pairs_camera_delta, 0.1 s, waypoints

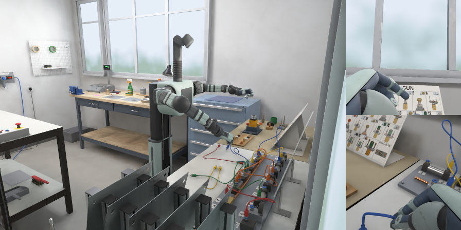R 365 177 1542, 27 65 71, 90 9 -42, 0, tips 12 36 105, 14 46 106, 5 38 53, -8 36 47. L 576 -141 1798, 5 63 -78, -87 40 27, 16, tips 13 -19 104, 13 -60 105, 5 -36 62, -8 -33 56. Base. Camera 632, -1 -97 -25

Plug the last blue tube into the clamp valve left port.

R: position x=-24 y=+47 z=-25 rotation rx=-1.4 ry=-0.3 rz=+0.0 thumb thumb_x=+3 thumb_y=+23 thumb_z=-9 index index_x=+4 index_y=-20 index_z=-9 middle middle_x=+0 middle_y=+0 middle_z=+0 ring ring_x=+0 ring_y=+0 ring_z=+0 | L: position x=+1 y=+0 z=+1 grip=+1 thumb thumb_x=+0 thumb_y=+0 thumb_z=+0 index index_x=+0 index_y=+0 index_z=+0 middle middle_x=+0 middle_y=+0 middle_z=+0 ring ring_x=+0 ring_y=+0 ring_z=+0 | base forward=+0 left=+0 turn_left=+0.0
